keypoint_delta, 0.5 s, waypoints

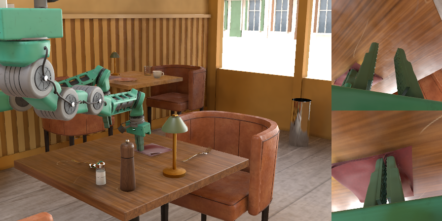R -110 602 1841, 9 99 9, -73 0 69, 4. L -264 512 1934, 11 99 12, 17 -13 98, 28. Base. Camera 1351, 0 22 98, 100 0 0

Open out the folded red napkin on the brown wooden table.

R510474498496499503503499497 L500500500 B500500500
